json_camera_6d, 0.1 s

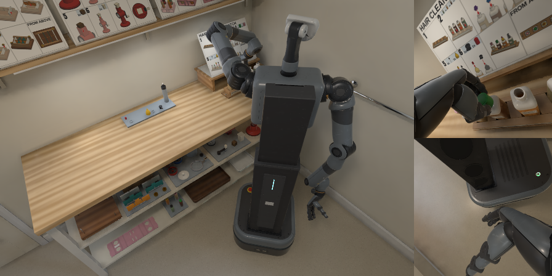R 668 476 1481, 24 92 -29, -40 37 84, 96, tips 17 -13 122, 29 106 123, 6 107 125, -18 107 121. L 235 -472 1699, 7 71 70, 81 37 -45, 23, tips 17 -27 123, 25 -67 124, 6 -66 124, -13 -41 58. Base. Camera 1896, -8 -71 -70
{"right": {"position": [0.668, 0.476, 1.481], "rotation": [-0.884, 0.085, -0.460, -0.400, 0.370, 0.838], "gripper": 0.096, "thumb": [0.017, -0.013, 0.122], "index": [0.029, 0.106, 0.123], "middle": [0.006, 0.107, 0.125], "ring": [-0.018, 0.107, 0.121]}, "left": {"position": [0.235, -0.472, 1.699], "rotation": [0.580, -0.603, 0.548, 0.811, 0.368, -0.455], "gripper": 0.023, "thumb": [0.017, -0.027, 0.123], "index": [0.025, -0.067, 0.124], "middle": [0.006, -0.066, 0.124], "ring": [-0.013, -0.041, 0.058]}, "base": [0.000, 0.000, 0.000]}

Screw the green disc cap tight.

{"right": {"position": [0.668, 0.476, 1.481], "rotation": [-0.884, 0.085, -0.459, -0.400, 0.370, 0.839], "gripper": 0.096, "thumb": [0.017, -0.013, 0.122], "index": [0.029, 0.106, 0.124], "middle": [0.006, 0.107, 0.125], "ring": [-0.018, 0.107, 0.121]}, "left": {"position": [0.234, -0.472, 1.698], "rotation": [0.864, -0.397, 0.311, 0.499, 0.585, -0.639], "gripper": 0.008, "thumb": [0.018, -0.045, 0.118], "index": [0.024, -0.057, 0.122], "middle": [0.006, -0.058, 0.121], "ring": [-0.013, -0.041, 0.057]}, "base": [0.000, 0.000, 0.000]}
